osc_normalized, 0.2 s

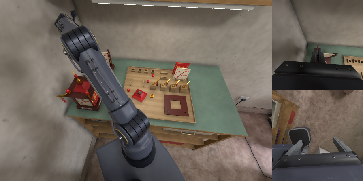R 341 -463 348, 0 0 -100, 0 -100 0, 110. L 62 873 287, 39 56 -73, 82 -57 0, 3. Base. Head 62 55. Camera 4 65 724, 27 51 -82, 88 -47 0

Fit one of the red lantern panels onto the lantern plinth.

[0.000, 0.000, 0.000, 0.000, 0.000, 0.000, -1.00, 0.020, -0.012, -0.002, -0.005, 0.003, -0.001, 1.00, 0.000, 0.000, 0.000, 0.000, 0.000]
